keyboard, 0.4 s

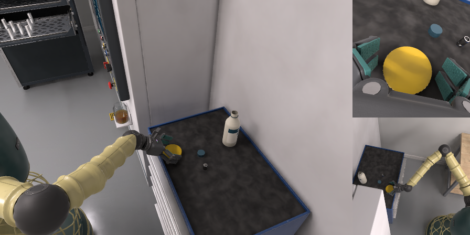R -27 902 748, 75 60 27, 33 0 -94, 112. Camera 1888, -1 68 73, 100 2 0

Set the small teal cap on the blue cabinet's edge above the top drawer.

> a2 r27 s2
